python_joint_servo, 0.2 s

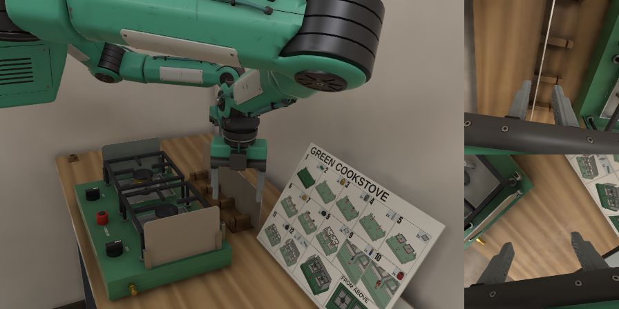R joints 86 46 -120 120 -111 63 -158, 440 -209 251, -1 0 -100, 84 -54 -1, 80. L joints 44 24 -58 81 48 -91 -47, 614 141 192, 0 0 -100, -100 4 0, 30. Torso joints 926. Base. Camera 32 -901 717, 45 79 -42, 87 -48 3
right.servo_j([1.494, 0.809, -2.099, 2.090, -1.934, 1.099, -2.761])
right.gripper.move(0.080)
left.servo_j([0.771, 0.411, -1.014, 1.422, 0.837, -1.593, -0.822])
left.gripper.move(0.030)
torso.move(0.926)
base.move(0.000, 0.000, 0.000)

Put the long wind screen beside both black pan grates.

left.servo_j([0.765, 0.409, -1.017, 1.414, 0.832, -1.582, -0.824])
